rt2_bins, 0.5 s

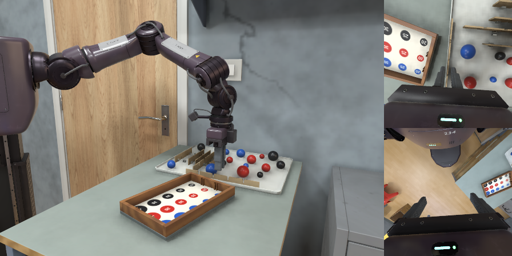R 307 16 470, 0 0 -100, 0 100 0, 110. L 364 632 59, 0 0 -100, -61 79 0, 14. Base. Camera 1013 221 336, -88 43 -21, 44 90 1

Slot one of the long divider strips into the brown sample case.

0 128 128 128 128 128 128 0 128 130 112 128 128 130 222 128 128 128
